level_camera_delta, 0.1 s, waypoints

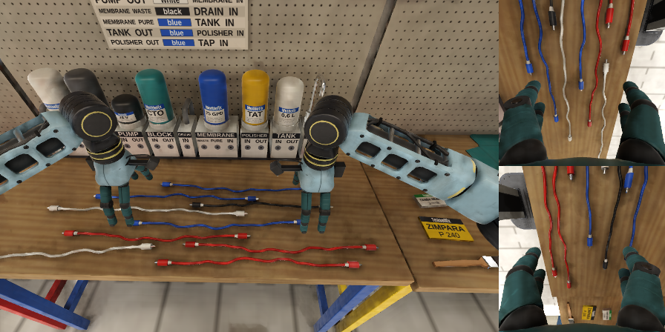R 135 437 320, 2 100 0, 1 0 100, 112, tips 19 -66 131, 19 66 131, -19 66 131, -19 -66 131. L -276 437 337, -3 100 0, -1 0 -100, 112, tips 19 66 131, 19 -66 131, -19 -66 131, -19 66 131. Base. Head 0 45. Camera 569, 0 71 71, 100 0 0

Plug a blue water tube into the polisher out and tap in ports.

R500501503500500500500t500500500i500500500m500500500 L500501503500500500500t500500500r500500500 B543488497 E500499
